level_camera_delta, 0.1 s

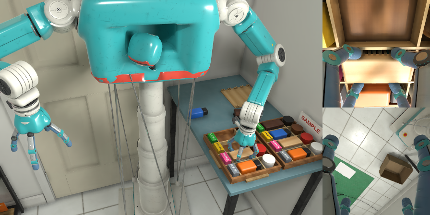R -331 537 528, 0 100 0, 99 0 13, 126, tips 0 -73 123, 72 0 123, 0 72 123, -72 0 123. L 328 822 765, 1 100 0, 47 0 88, 60, tips 0 37 123, 37 0 123, 0 -37 123, -37 0 123. Base. Camera 864, 0 61 79, 100 0 0

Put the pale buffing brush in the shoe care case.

R500500500t500500500i500500500r500500500 L500501501500500500499t500502500m500500500 B500500500
